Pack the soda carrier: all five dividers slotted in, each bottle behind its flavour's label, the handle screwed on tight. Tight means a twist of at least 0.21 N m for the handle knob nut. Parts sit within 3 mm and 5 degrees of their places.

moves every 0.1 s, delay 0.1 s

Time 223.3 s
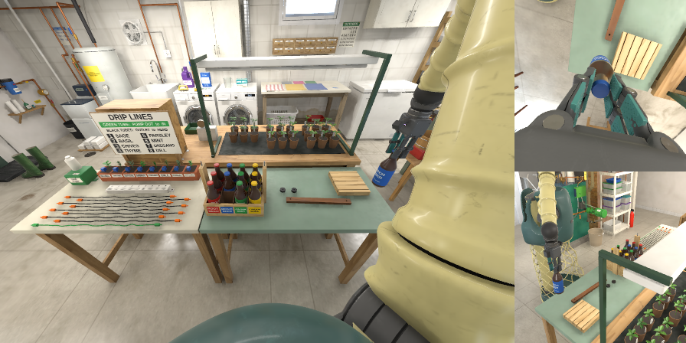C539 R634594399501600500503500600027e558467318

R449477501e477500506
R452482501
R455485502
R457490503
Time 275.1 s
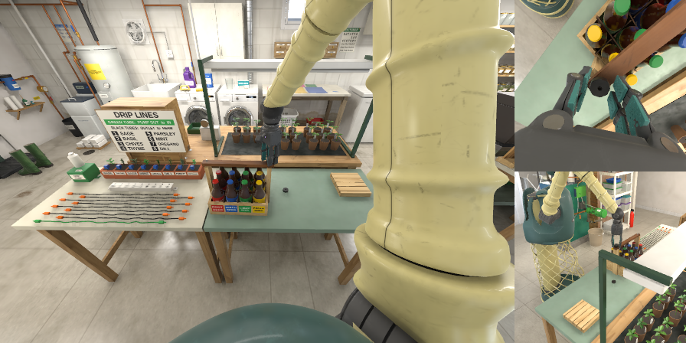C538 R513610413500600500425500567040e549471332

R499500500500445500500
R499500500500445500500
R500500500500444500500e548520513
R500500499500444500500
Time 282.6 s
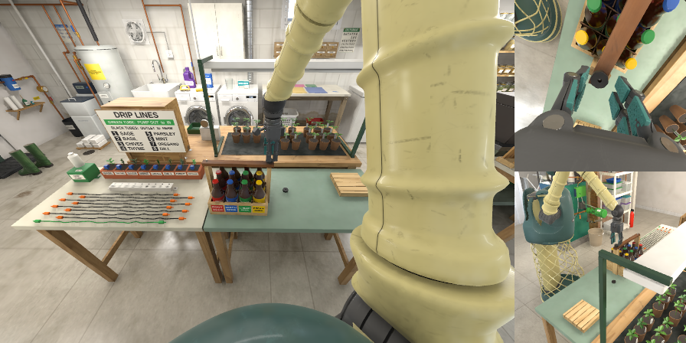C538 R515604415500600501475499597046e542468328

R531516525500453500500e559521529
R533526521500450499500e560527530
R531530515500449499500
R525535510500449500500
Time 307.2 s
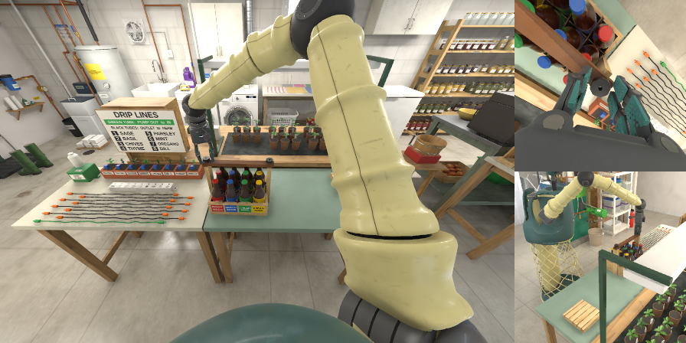C538 R440610415500600500418500443040e532498360

R500500499500445500500
R500500500500444500500
R499500500500444500500e518522516
R499500499500444500500
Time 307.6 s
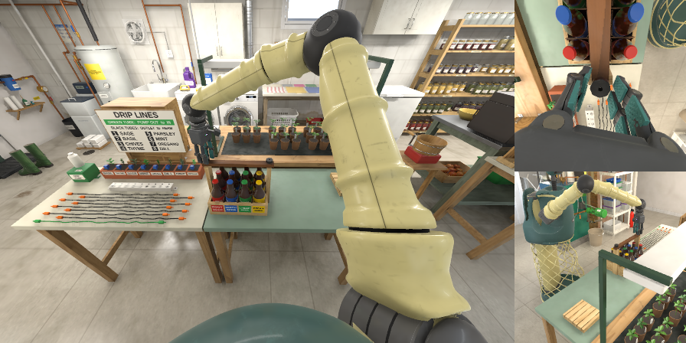C538 R440610415500600500498500400040e541508367

R500500500499445500500
R500500500499445500500e513521513
R499500500500445500500
R500501500500446500500e511519510
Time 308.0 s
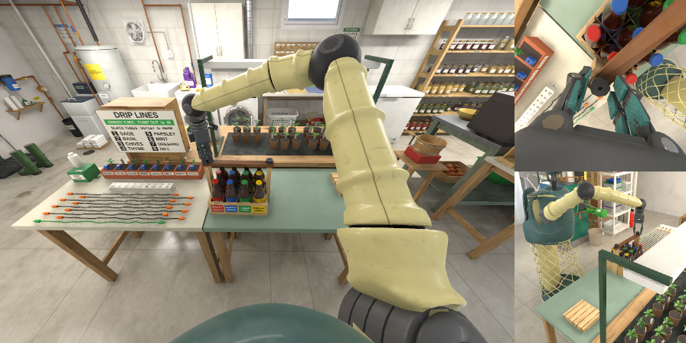C538 R440610415500600500572500431040e546516372

R500501499500447500500
R500500500500447500500e510519509
R499500499500447500500
R500500500500448500500
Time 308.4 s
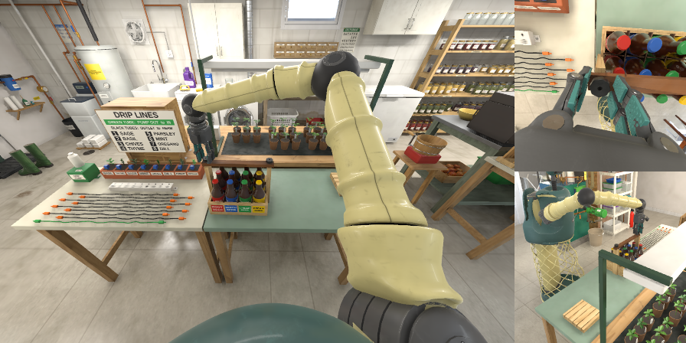C538 R440610415500600500600500503040e549524376

R500500500500447500500e507516507
R500499499500447500460
R500501499500462500500
R500500500500485500500
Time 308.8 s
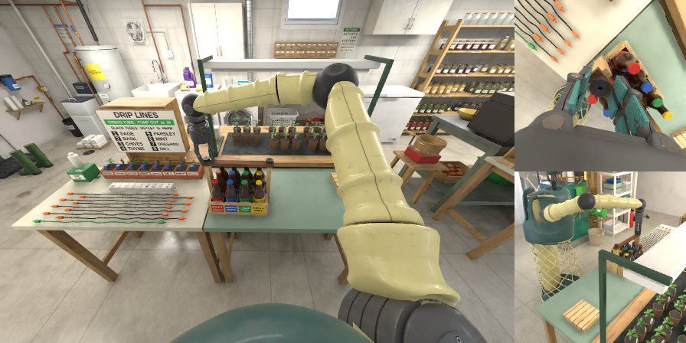C539 R440610415500600500580500559027e552529378

R500500500
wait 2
R500500500500500500500
hold
R500500500500516500500e499498499
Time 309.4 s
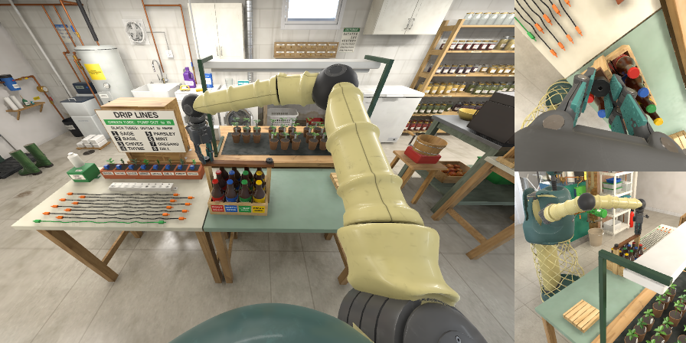C538 R440610415500600500579500561027e552529379

R500500500500537500500
R500500500500550500500e496488495
R500500500500553500500
R500500500500553500500
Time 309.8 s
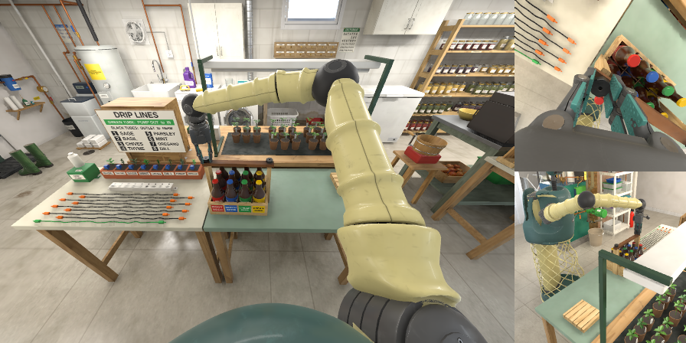C538 R440610415500600500599500510027e550524377

R500500500500553500500e494485493
R500500499500553500500
R500500499500554500500e492483491
R500500499500554500500
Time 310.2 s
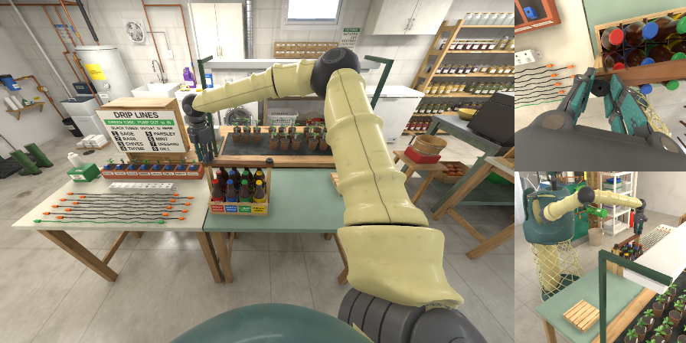C538 R440610415500600500577500436027e546517373

R500500499500556500500e490481489
R500500499500555500500
R500500499500555500500e487480487
R500500499500556500500
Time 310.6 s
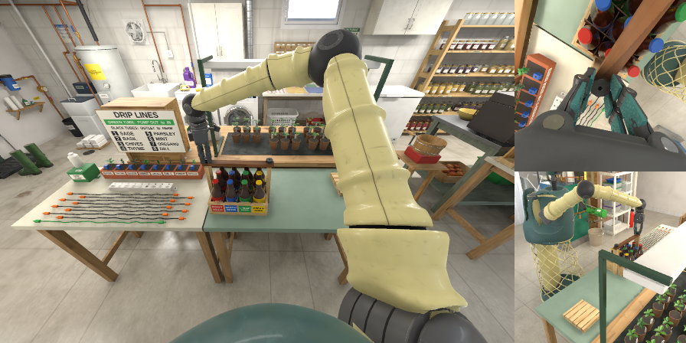C538 R440610415500600500505500400027e541509368

R500500499500556499500e484480486
R500500499500555499500
R500500499500555499500
R500500499500556500500e478480482
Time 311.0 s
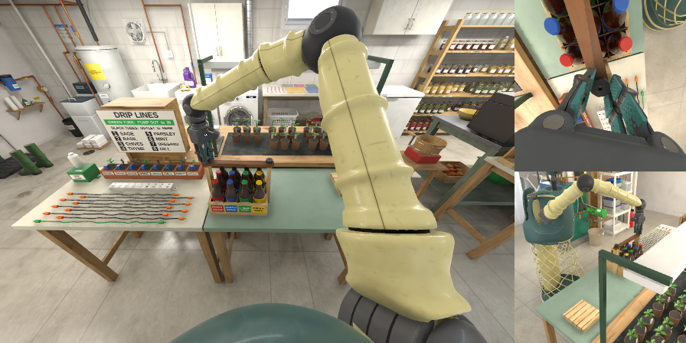C538 R440610415499600500423500437027e534500361

R500500499500556500500
R500500499500555500500e475483480
R500500499500555499500
R500500499500554500500
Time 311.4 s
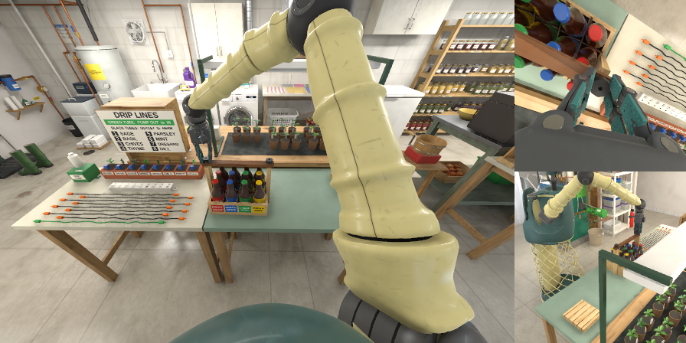C538 R440610415500600500401499515027e523492352

R500500499500555500500e471486479
R500500499500556499500
R500500499500555499500
R500500499500555499500e466492477
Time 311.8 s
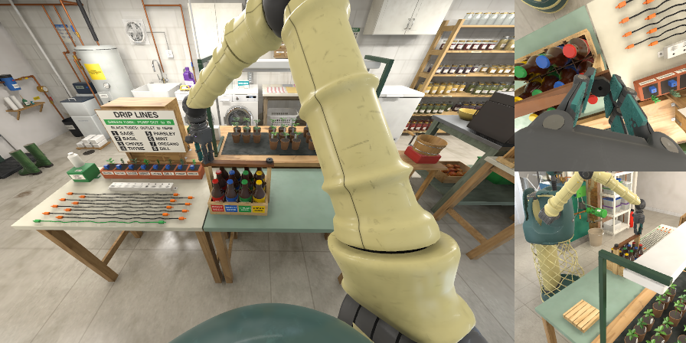C538 R440610415499600500437499577027e510486342

R500500500500555499500
R500500500500556500500
R500500500500556499500e464499476
R500500499499555499500
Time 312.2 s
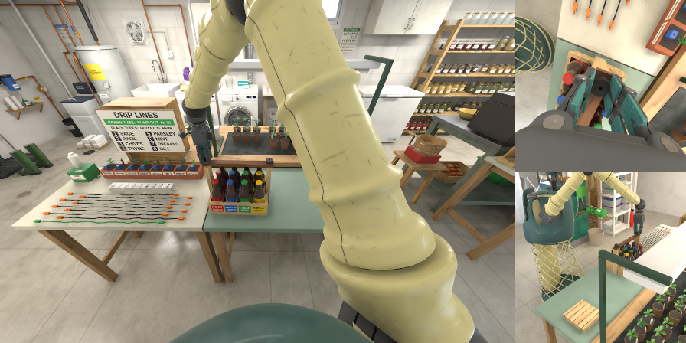C538 R440610415500600500525500597027e496485333

R500500500500555499500
R500500500500544499500
R500500500500522499500
R501500500500506499500
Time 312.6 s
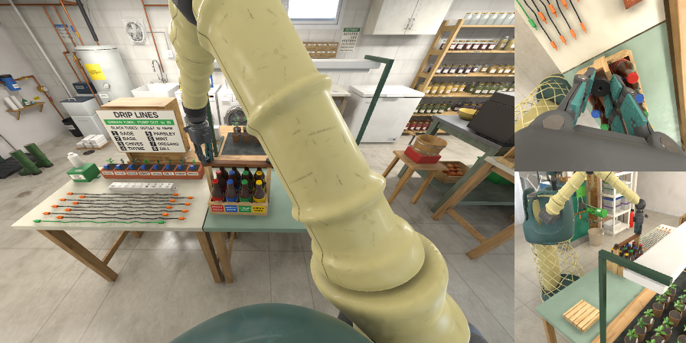C538 R440610415500600500575500566027e485486325

hold
hold
R500500500500499500515
R500500500500499500513
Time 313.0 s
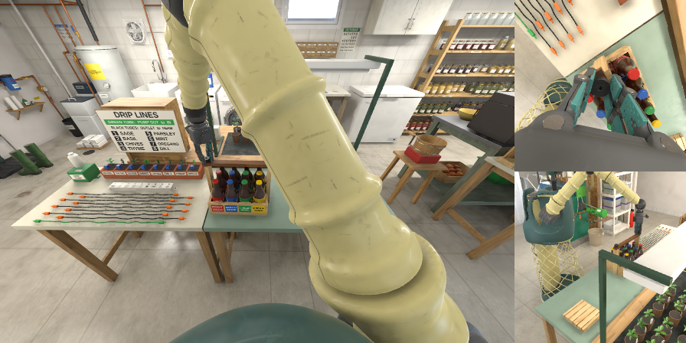C538 R440610415500600500577500564027e484486325

hold
R500500499
R500500499500489499500
R500500499500468500500e522497514
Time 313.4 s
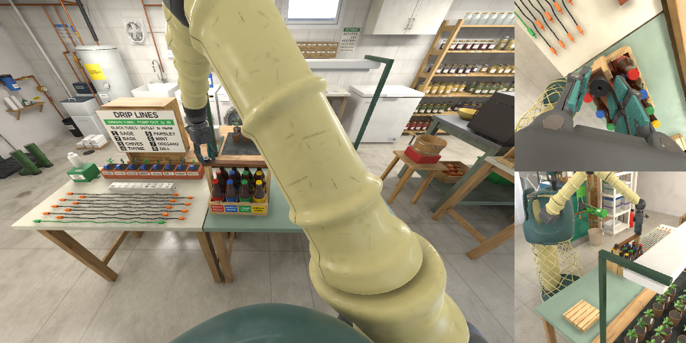C538 R440610415500600500572500569040e485486325

R500500500500451500500
R501500501500445500500e536498524
R500500500500444500500
R499499499500445500500
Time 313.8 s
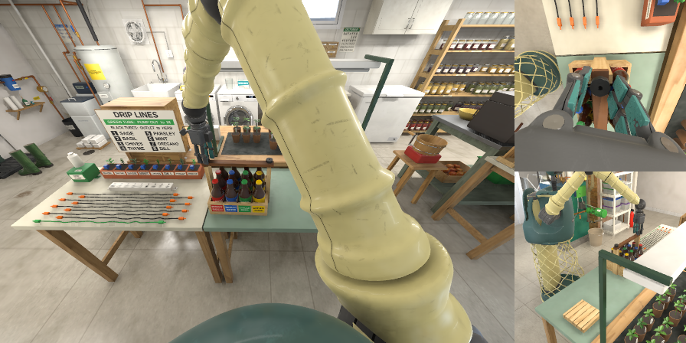C538 R440610415500600500512500599040e499485335

R499499499500445500500e535505525
R500499500499444500500
R501500501499445500500
R500501500500445500500e532512524
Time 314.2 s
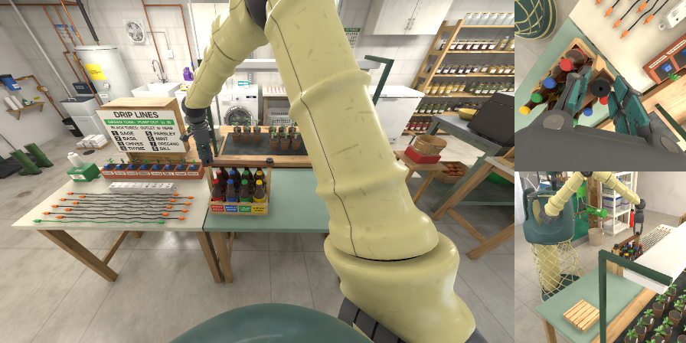C538 R440610415500600500434500575040e513488345

R499500499500445500500
R499499499500445500500
R500500500499444500500e529517523
R500500500499445500500
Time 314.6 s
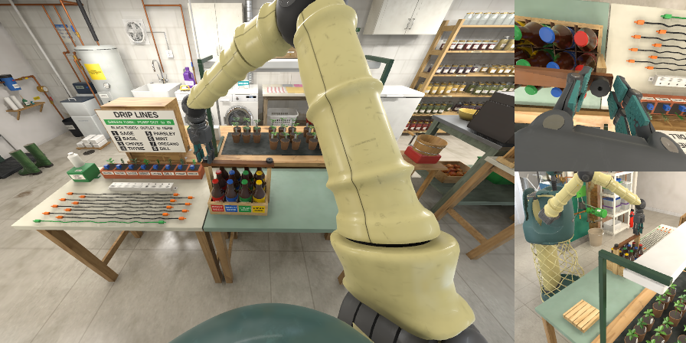C538 R440610415500600500400500492040e526494355

R500501500500445500500e526520521
R499500499500445501500
R500500499500445500500
R500500500500445500500e519521517
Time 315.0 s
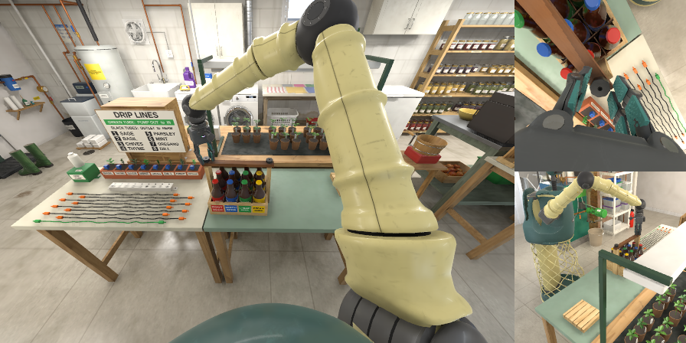C538 R440610415500600500432500427040e536502363

R499500500500445500500
R500500500500445500500e517522515
R500500499500445500500
R500500499500444500500
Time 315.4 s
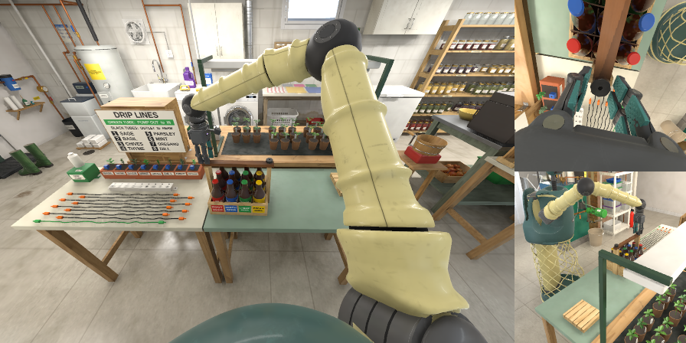C538 R440610415500600500518500402040e543512370

R499500499500444500500e511520512
R500500500500446500500
R500500500500447500500e509519510
R500500500500447500500
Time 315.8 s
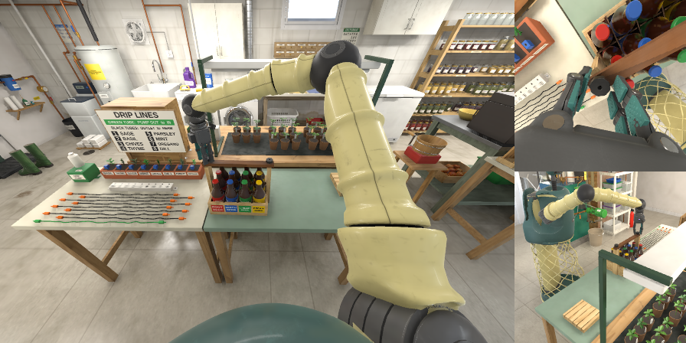C538 R440610415500600500579500438040e548520374

R500501499500447500500e507517508
R499500499500447500500
R500500499500447500500e506517508
R500499500500447500500
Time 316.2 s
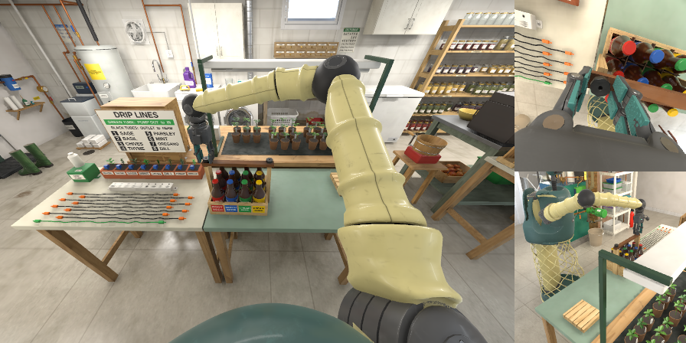C538 R440610415500600500599500513040e551526377

R500500500500450500460e505515506
R499500500500469500500
R500501500500489500500
hold
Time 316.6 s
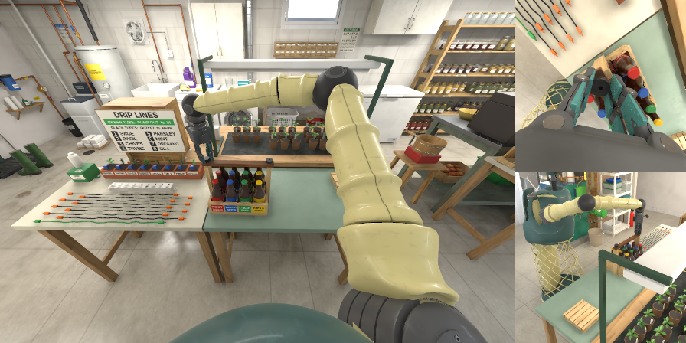C538 R440610415500600500576500565027e552530379

hold
hold
R500501499500522500500
R500501499500544500500e496489496
R500501499500552500500
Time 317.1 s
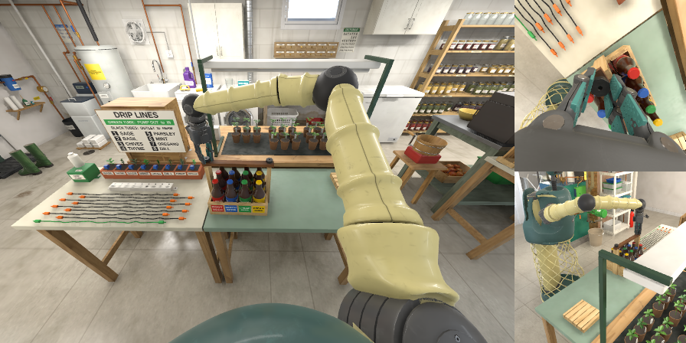C538 R440610415500600500588500547027e551528378

R500501499500553500500e494486494
R500501499500554500500
R500501499500555500500e493485493
R500501499500555500500
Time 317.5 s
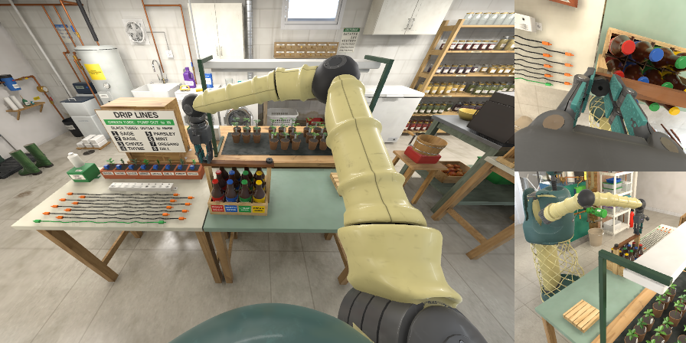C538 R440610415500600500596500471027e549521375

R500501499500555500500e491483491
R500501499500555500500
R500501499500555500500e490482490
R500501499500555500500
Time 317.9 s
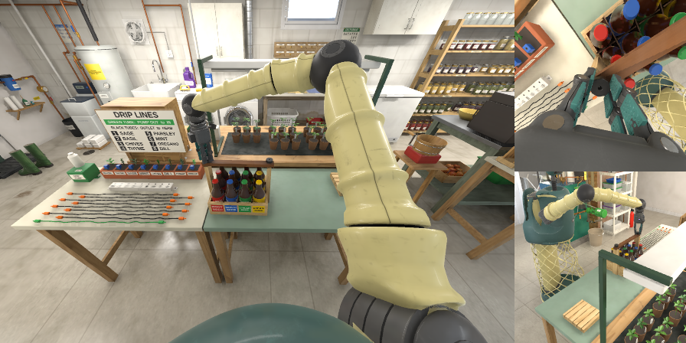C538 R440610415500600500544500410027e545514371

R500501499500555500500e487481488
R500501499500556500500
R500501499500556500500e484480486
R500501499500557500500
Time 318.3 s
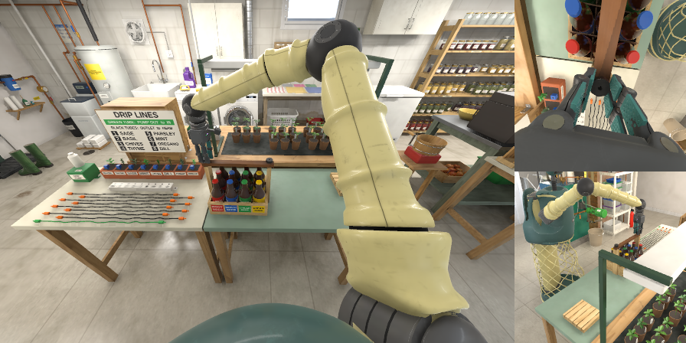C538 R440610415500600500463500407027e539505365

R500501499500557500500
R500501499499557500500e478480482
R500501499499557500500e477482483
R500501499500557500500
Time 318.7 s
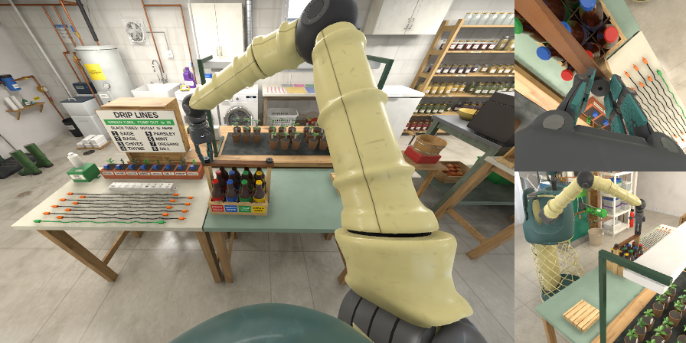C538 R440610415499600500403499477027e529496357

R500501499500558499500e472483479
R500501499500558499500
R500501499500557500500
R500501499500557500500e467487476
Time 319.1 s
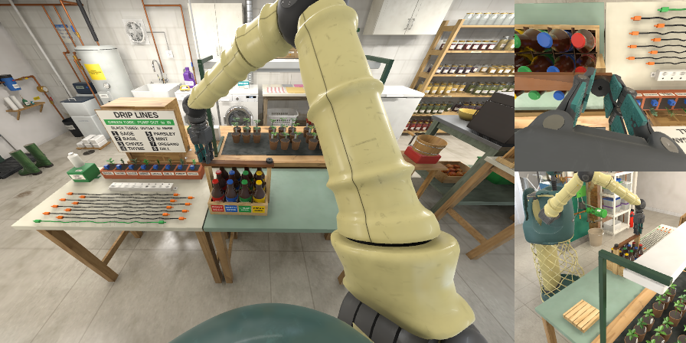C538 R440610415499600500413499550027e517489348

R500501499500558499500
R500501499500558499500e464492475
R500501499500558499500
R500501499499557499500
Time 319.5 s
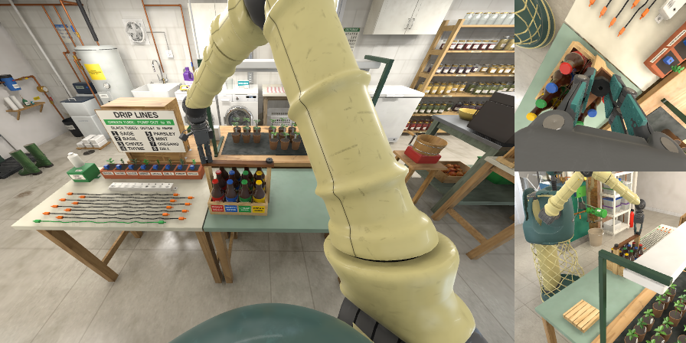C538 R440610415499600500482499598027e503485338

R500501499499557499500e462500476
R500501499500552499500
R500501499500535499500
R500501499500520499500
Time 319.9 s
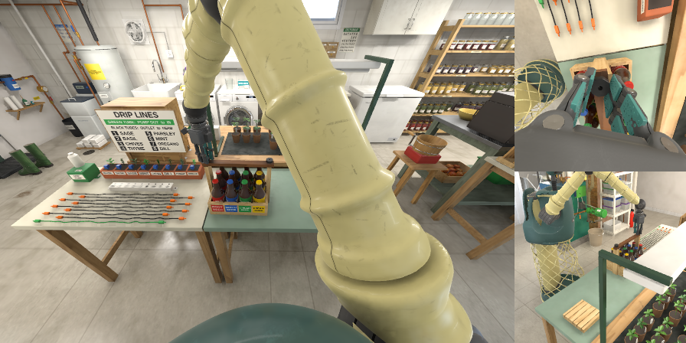C538 R440610415499600500557500582027e490485328

R500501499500515499500
R500501499500512499500e493502497
R500501499500507499500
hold
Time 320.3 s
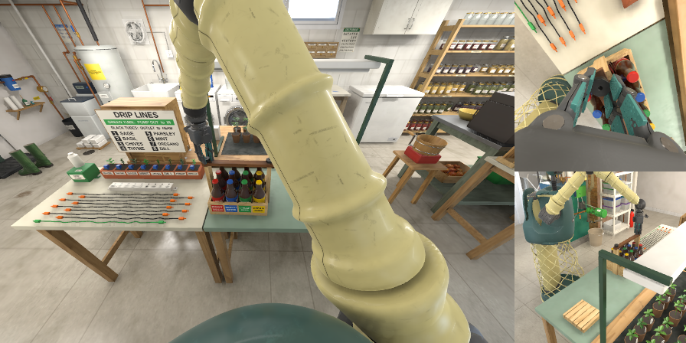C538 R440610415500600500573500568027e487485327

hold
R500501499500499500514
R500501499500499500513
hold
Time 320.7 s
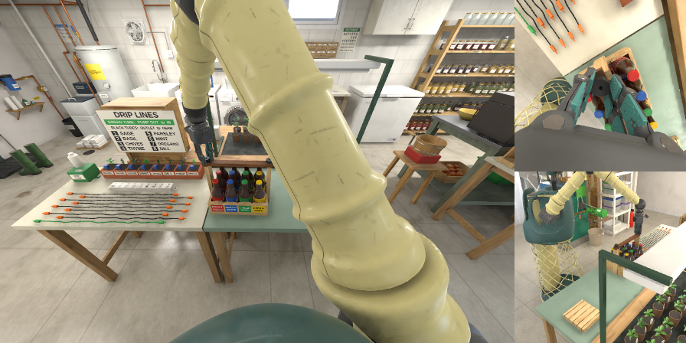C538 R440610415500600500573500568039e487485327

R499500500500500499500
R499499500500494499500
R500500500500474500500
R501500500499456500500
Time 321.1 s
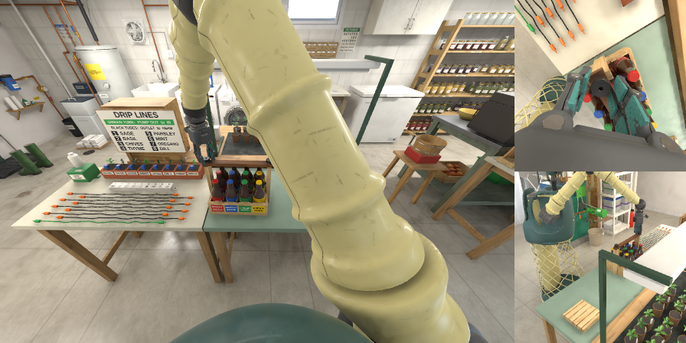C538 R440610415501600500567499574040e489485328

R502500500499449500500e533498522
R500500500500448500500
R499499500500448501500e535502523
R499499499500448500500
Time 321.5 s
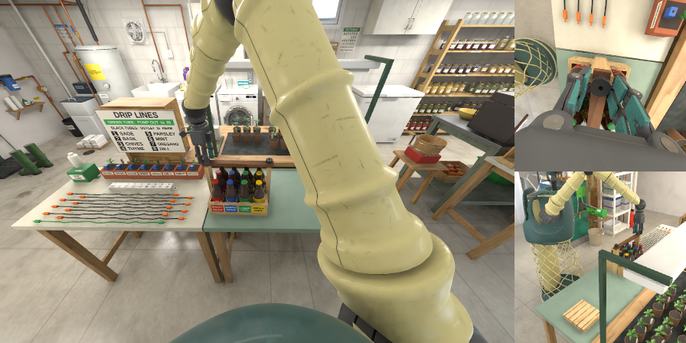C538 R440611415500600500498500600040e503486338

R500499500500447500500e534507524
R500500500500447500500
R500500500500448500500
R500500499499448500500e530513523
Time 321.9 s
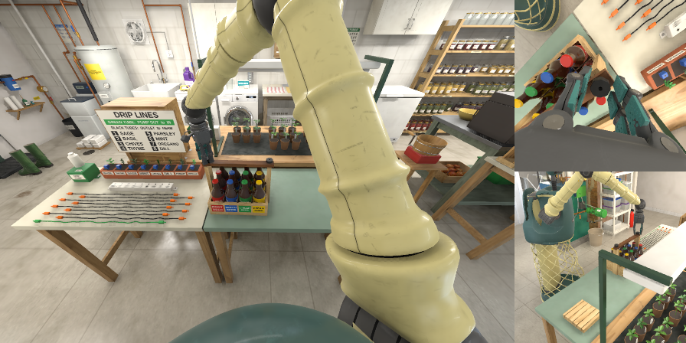C538 R440610415500600501421500561040e516489347

R499499499499448500500
R500500501500448500500
R500501500500448501500e527517521
R499500499500448500500
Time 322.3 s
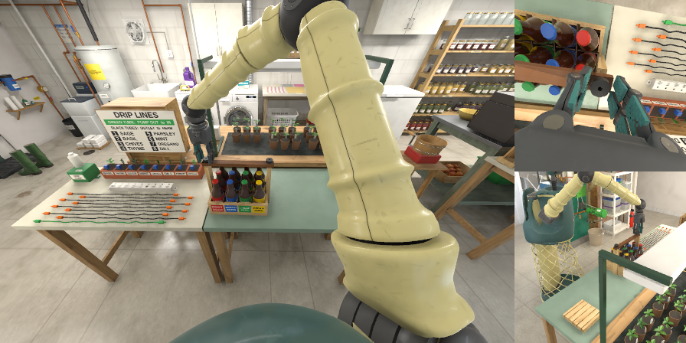C538 R440610415500600500401500487040e528495356

R500500500500449500500e523520519
R500500500500455500460
R500501500500475500500
R500500499500492500500
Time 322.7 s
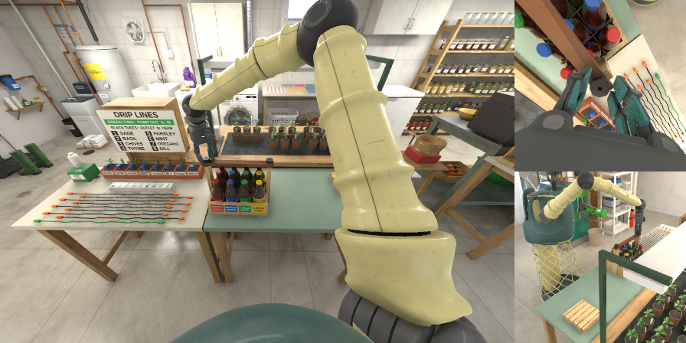C539 R440610415500600500426500433027e535501362

hold
R500500499
hold
hold
R500500499499509500500
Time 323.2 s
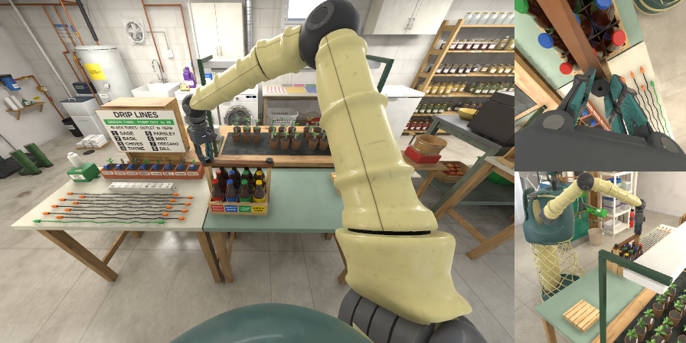C538 R440610415500600500427500432027e535501362

R500500499499516500500
R500500499500519500500e494495496
R500500499500520500500
R500500499500520500500
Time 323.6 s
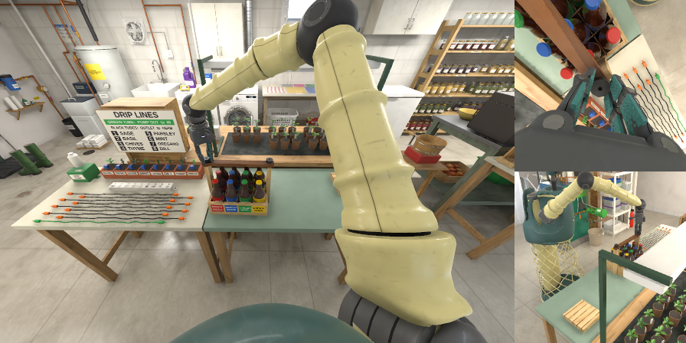C538 R440610415500600500414500449027e533499360

R500500499500519500500
R500500499500515500500
R500500499500510500500
R500500500500508500500
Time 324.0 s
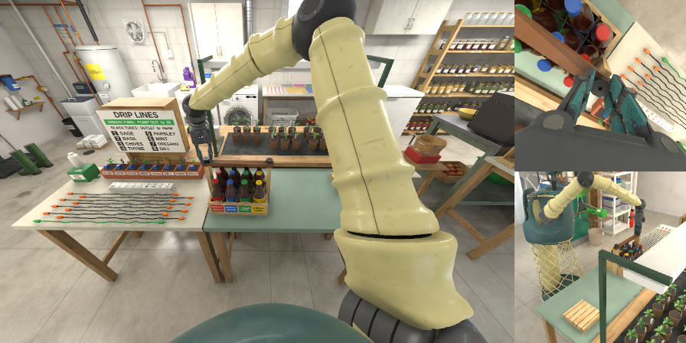C538 R440610415500600500405500470027e530497358

R500500500500499500500
hold
hold
hold
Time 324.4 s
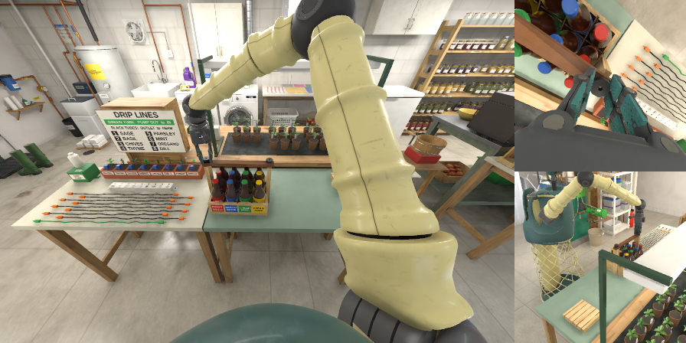C538 R440610415500600500404500471027e530497358

hold
R500500500500504500500
R500500500500509500500
R500500500500508500500
hold
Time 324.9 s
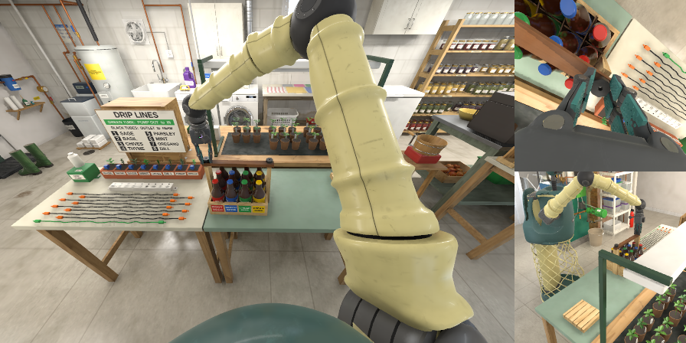C538 R440610415500600500403500477027e529496357

hold
hold
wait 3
R500500500500501500519
hold
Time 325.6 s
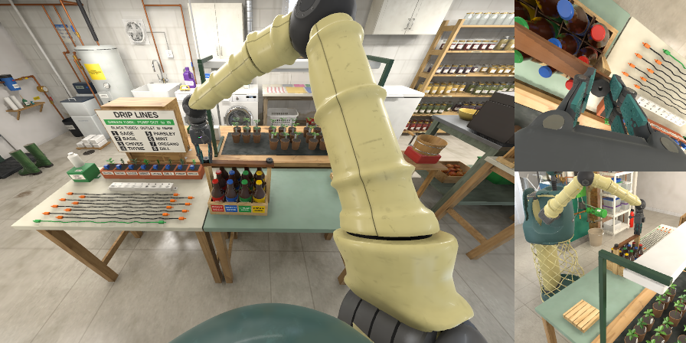C538 R440610415500600500402500478028e529496357

hold
hold
hold
hold
hold
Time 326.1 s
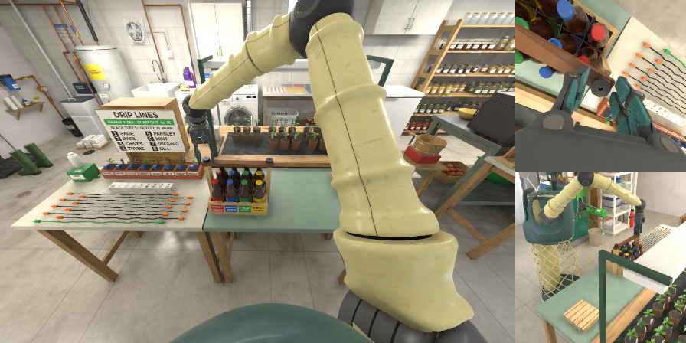C538 R440610415500600500402500479046e529496357

R500487500
R500474499e507491493
R502463494e511486489
R505460487500500499540e513481485
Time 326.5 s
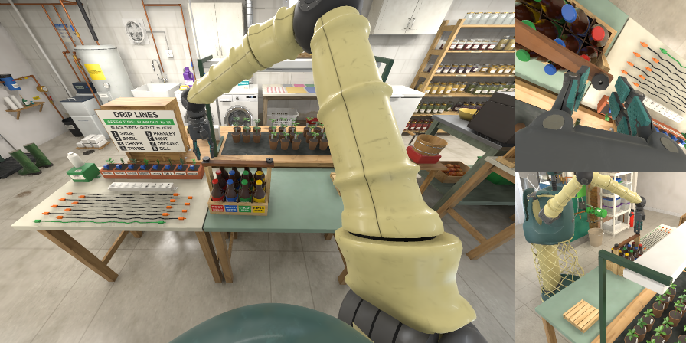C538 R440601414499600500402500479046e532492354

R509464474500500499540e517476480
R512473460500500500540
R514480452500500500540
R515484451499500499531e521476474
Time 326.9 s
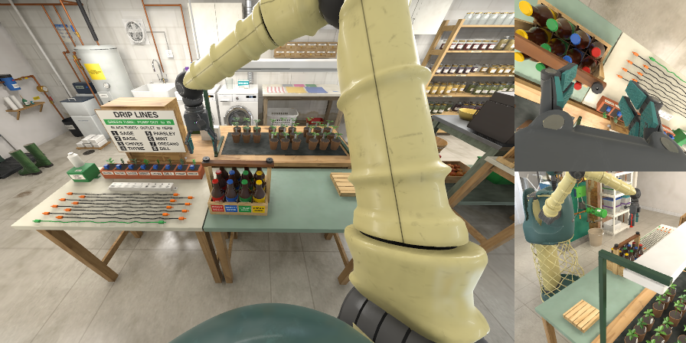C538 R445588399500600501402500479097e540481344

R512490460e517483481
R508495473e511489487
R504498486
hold
